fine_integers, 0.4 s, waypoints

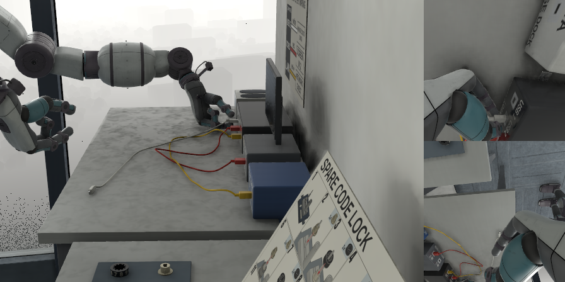R 546 -359 219, 61 78 -9, -19 4 -98, 12, tips 22 35 153, 23 81 155, 9 55 92. L 904 248 48, 68 -72 -11, 16 0 99, 2, tips 22 -44 153, 25 -76 155, 9 -55 79. Base. Camera 809 -1550 556, 2 95 -31, 100 -3 -1
54594,-35924,21869,-15289,6827,-3708,1231,2187,3500,15290,2302,8089,15473,864,5453,9242,90385,24826,4750,15491,7211,4816,180,2163,-4366,15255,2460,-7642,15513,879,-5531,7938,0,0,0

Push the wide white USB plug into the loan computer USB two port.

54517,-35931,21902,-15290,6824,-3711,1305,2178,3398,15400,2276,8140,15465,857,5471,9228,90196,25231,4750,15485,7210,4807,1118,2155,-3575,15355,2300,-8176,15438,882,-5250,9040,-11,15,3
